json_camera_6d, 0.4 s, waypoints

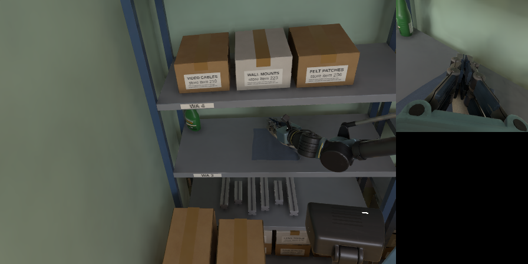R 323 -36 1357, -35 -33 88, 91 -33 24, 3. Camera 958, -12 -78 -62
{"arm": {"position": [0.323, -0.036, 1.357], "rotation": [-0.210, -0.884, -0.417, 0.914, -0.329, 0.237], "gripper": 0.003}}

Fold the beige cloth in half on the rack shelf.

{"arm": {"position": [0.291, -0.005, 1.368], "rotation": [-0.268, -0.881, -0.389, 0.829, -0.417, 0.373], "gripper": 0.000}}
